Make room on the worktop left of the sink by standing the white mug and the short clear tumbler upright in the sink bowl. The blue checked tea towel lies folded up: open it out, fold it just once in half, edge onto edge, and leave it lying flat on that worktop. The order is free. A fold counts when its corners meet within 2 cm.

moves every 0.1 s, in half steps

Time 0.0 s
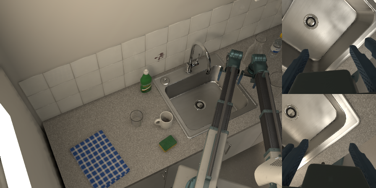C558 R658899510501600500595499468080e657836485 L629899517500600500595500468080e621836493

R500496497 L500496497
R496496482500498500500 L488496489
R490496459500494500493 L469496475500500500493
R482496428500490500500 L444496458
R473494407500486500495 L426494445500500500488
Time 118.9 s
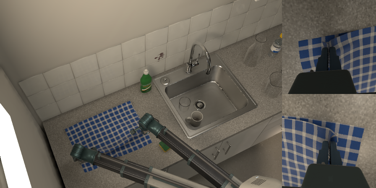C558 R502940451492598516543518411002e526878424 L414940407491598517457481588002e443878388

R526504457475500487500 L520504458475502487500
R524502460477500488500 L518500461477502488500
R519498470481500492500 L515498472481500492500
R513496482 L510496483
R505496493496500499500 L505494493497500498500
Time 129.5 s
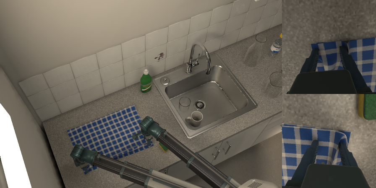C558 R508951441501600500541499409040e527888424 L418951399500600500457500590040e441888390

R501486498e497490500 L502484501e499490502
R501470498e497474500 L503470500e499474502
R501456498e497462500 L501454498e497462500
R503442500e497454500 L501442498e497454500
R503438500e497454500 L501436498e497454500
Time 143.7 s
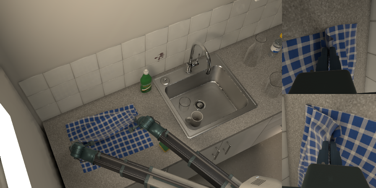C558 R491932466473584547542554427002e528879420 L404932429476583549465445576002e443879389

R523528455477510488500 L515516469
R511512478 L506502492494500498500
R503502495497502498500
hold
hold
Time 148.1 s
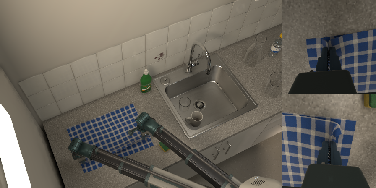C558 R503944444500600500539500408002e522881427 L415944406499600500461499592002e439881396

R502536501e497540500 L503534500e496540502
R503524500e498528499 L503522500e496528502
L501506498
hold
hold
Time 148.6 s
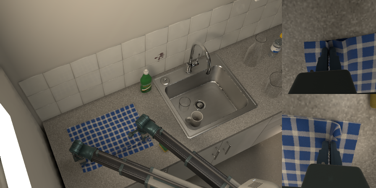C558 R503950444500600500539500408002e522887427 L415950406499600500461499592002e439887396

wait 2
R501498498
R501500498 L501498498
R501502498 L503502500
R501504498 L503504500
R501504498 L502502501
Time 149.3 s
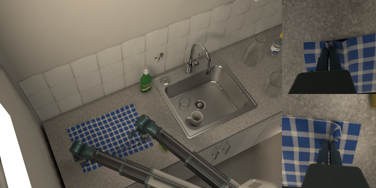C558 R503951444500600500539500408002e522888427 L415951406499600500461499592002e439888396

R500502500 L500502500
R500496500 L500496500
hold
hold
hold
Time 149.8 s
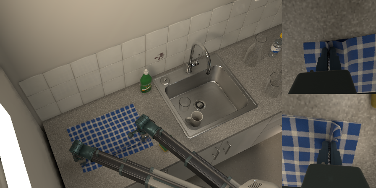C558 R502951444500600500539499408002e521888427 L415951406499600500461499592002e439888396

hold
hold
R503498500 L501498498
R503500500 L501500498
R503502500
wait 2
R504502498500500500514 L502500497500500500515
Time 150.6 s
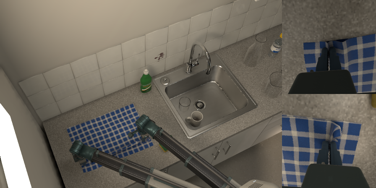C558 R502951444500600500539500408002e521888427 L415951406499600501461499592002e439888396

R506502495500500500509 L503500495500500500509
R506500492 L503500492
R507500490498500499514 L503500492498500499514
R507500490 L503500492
R507498490498500499519 L502498494498500499509
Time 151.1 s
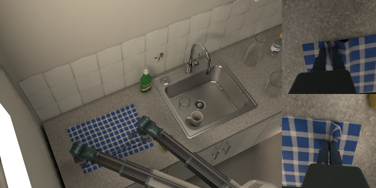C558 R503951443500600501539501408002e522888426 L416951404499600501461499592011e439888395

R507498490 L502498494
R507498490498500499524 L502498494500500500511
R506498495 L502498494
R503498495498500499505 L501498491500500500506
R505498493 L503498490
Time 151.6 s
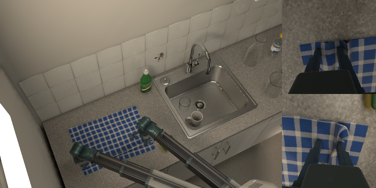C558 R504951442500600500539500408030e523889425 L416951403499600500461499592030e439889394

R505498493500500500505 L503498490500500500506
R505498493 L503498490
R505498493500500500505 L503498490500500500506
L504498491
R503498495 L504498491
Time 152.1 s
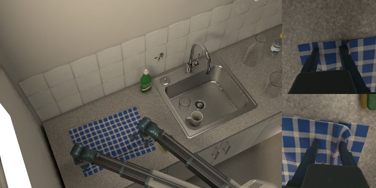C558 R505951440500600500539500408039e524888424 L416951402499600500461500592039e440888393

hold
hold
hold
R501494498 L502494497
R501482498e500484500 L502482497e502484497
R501468498e500470500 L502468497e502470497
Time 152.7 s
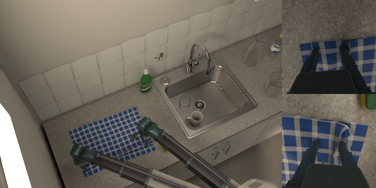C558 R505950440501600500539499408040e524887423 L416950401499600500461500592040e440887392

R503462500e500466500 L502460497e500466497
R503470500e499476502 L504470498e498476499
hold
R501496498 L500494500
hold
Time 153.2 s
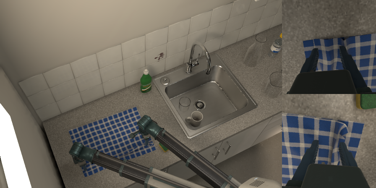C558 R505946440500600500539500408040e524882423 L416946401499600500461500592040e441882392

hold
hold
R501496498497502500500 L495494521498500499513
R501496496 L489496539498502499500
L491496533498502499500
R502496497500502500500
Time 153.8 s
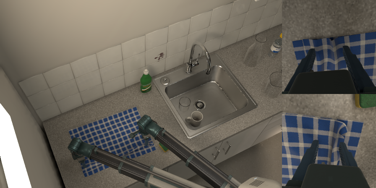C558 R505946440500600498538498408040e524882423 L415946407500600499462501593053e438882397

L503494500
hold
R500496500
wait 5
L501496498
R503498500
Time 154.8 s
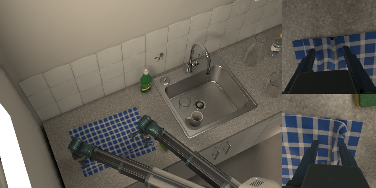C558 R505946440500600498538498407040e524882423 L415946406500600499462501593053e438882397

R503500500 L501500498
R503502500 L501502498
R501504498 L501502498
R501504498 L503502500
R501504498 L502504501
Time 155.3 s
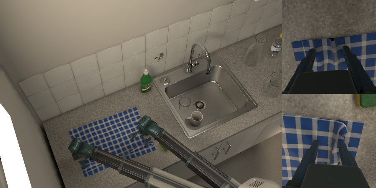C558 R505947440500600499538498407040e524884423 L415947406500600499462501593053e438884397

R501506498 L502504501
R501506498 L501506498
R501506498 L501506498
R503506500 L501504498
R503506500 L503504500
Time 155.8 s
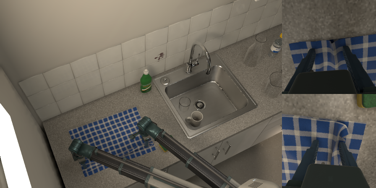C558 R505950439500600499538498407040e524887423 L415950407500600499462501593053e438887397

R502504501 L503504500
R500504500 L501502498
R501502498 L501502498
R501502498 L501500498
L501500498
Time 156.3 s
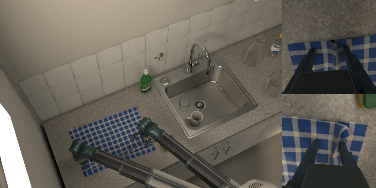C558 R505951439500600499538499407040e524888423 L415951407500600500462500593053e438888397

R500500500
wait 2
L502500497498500499503
L503500495498500499507
L503500492
L504500491498500496511
L505500489
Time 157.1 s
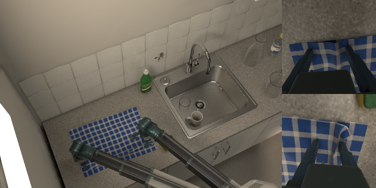C558 R505951439500600499538499407040e524889423 L415951405500600499462501593064e438889396

L502500494498500499505
L502500494
L501500496498500499504
L502500494
L502500494497500498505
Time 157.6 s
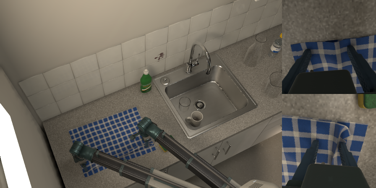C558 R505951439500600499538499407040e524889423 L416951404500600499462500593074e439889395

L501500491
L500500493498500499504
hold
L499500494
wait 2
L499500494
R500500500
hold
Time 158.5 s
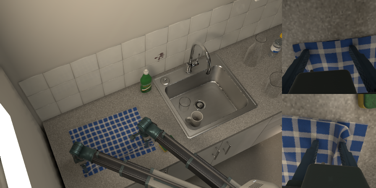C558 R505951439500600499538499407040e524889423 L416951404500600500463500593078e439889394

hold
hold
R502500497500500500504
R502500494500500500508
R503500492
R503500492498500499510
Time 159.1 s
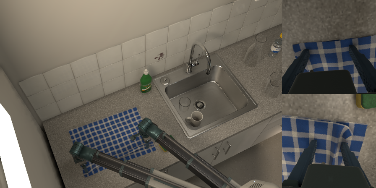C558 R506951438500600499538499407051e524889422 L416951404500600500463500593078e439889394

R503500495
R505500496498500499505
R505500496
R505500496500500500504
hold
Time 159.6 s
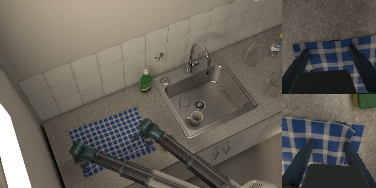C558 R507951438500600499538499407059e525889422 L416951403500600500463500593078e439889394

R505500496498500499505
R505500496
R505500496500500500504
R506500495
R506500495
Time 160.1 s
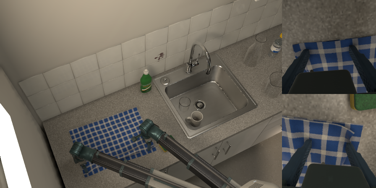C558 R507951437499600499538499407067e526889421 L416951403500600500463500593078e439889394

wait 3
R503500500
R504500501
R507500500
R509500501500500497500
hold
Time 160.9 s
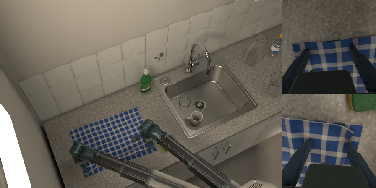C558 R508951436500600499538499408067e527889421 L416951403500600500463500593078e439889394

R508500503
R509500504
hold
hold
hold
R508496503 L499496494
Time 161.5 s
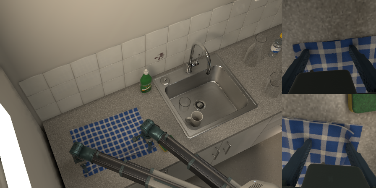C558 R508951437500600499538499408067e527889421 L416951403500600500463500593078e439889394

R508484503e503484502 L499484494e497484500
R505464503e502468504 L499464494e497468500
R503448500e499454502 L501448498e498454503
R504446498e500450500 L504444498e498450503
R504456498e500460500 L503456500e498460503
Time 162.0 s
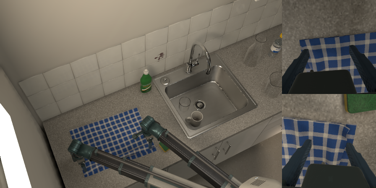C558 R509942437501600498538498407068e528880421 L416942403500600499462501593079e439880394

R503474500e499478502 L503474500e499478502
hold
hold
R506498499500500500497 L522496501503500492500
R508496499500500500490 L546494504508500486500
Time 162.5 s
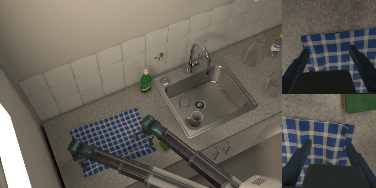C558 R510941437501600498538498407068e528878421 L418941403504600500462501593079e439878394

R516496499 L573490505514500478500
R520496500502500501488 L590486505515500472500
R522496501 L597480506518500468500
R520496500502500501496 L596476503518500468500
R517496500 L584474499515500472500
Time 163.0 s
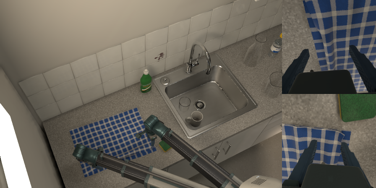C558 R514941437500600499538499407046e533878420 L441937404529595514462498593079e446878388

R513496499 L567476499512500477500
R510496500 L549480501508500481500
R508496499 L534484500507500487500
R506496499 L517490500
R503496500500500500503
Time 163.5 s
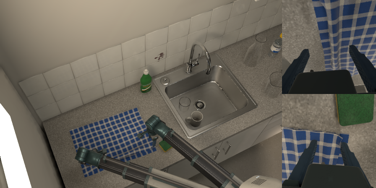C558 R516941437500600499538499407046e535878420 L451934404539590519462497592079e450878384

hold
hold
hold
R501496498500500500497
hold
hold
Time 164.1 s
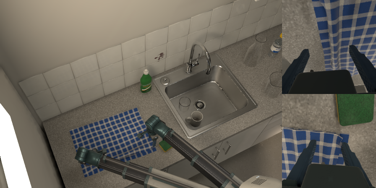C558 R516941437500600499538499407049e535878420 L451934405539590519462497592079e450878384

hold
R503498500
L503498500
R503500500
R501502498 L503500500
R501502498 L501502498
